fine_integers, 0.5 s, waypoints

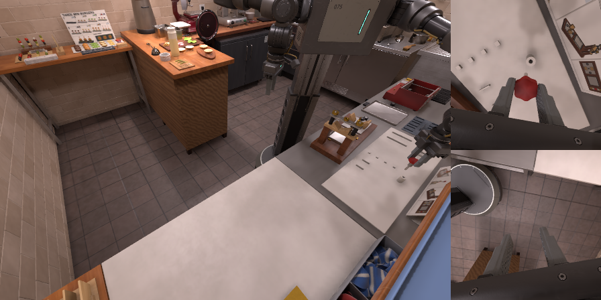R 432 -349 1183, 0 0 -100, 90 -45 0, 42. L 643 258 1000, 1 0 -100, 100 -4 1, 32. Base. Camera 1214 -495 1580, -70 -4 -71, -7 100 0
43223,-34947,118254,-26700,-16525,-29,4155,64259,25775,99958,22675,21697,157,3238,0,0,0

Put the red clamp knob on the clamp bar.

43185,-35034,118230,-26697,-16523,-38,4155,55571,11781,113462,17793,25845,47,23,2,0,2
